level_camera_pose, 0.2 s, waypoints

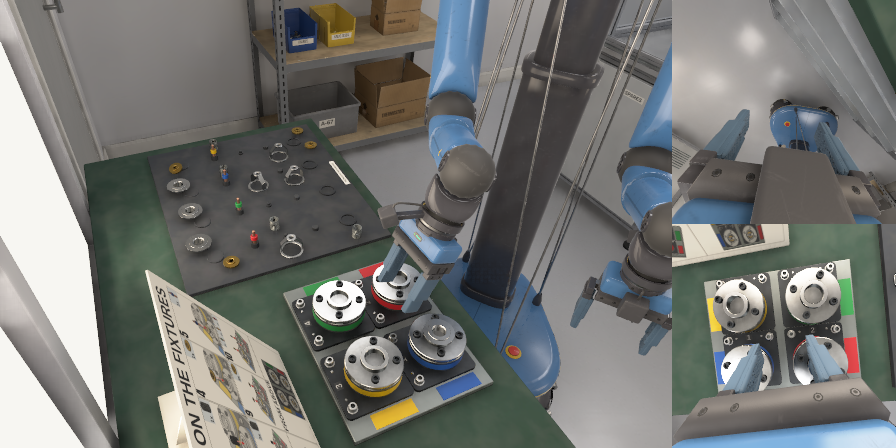R 117 607 528, -34 92 -18, -46 0 89, 60. L 463 658 492, 0 100 0, -87 0 49, 94. Base. Camera 704, 2 66 75, 100 -2 0
R529652382466592482454500589060 L616665373500600500413500549094 B500500500

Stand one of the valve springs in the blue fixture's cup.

R518652393465592482455500590032 L616664373500600500413500549094
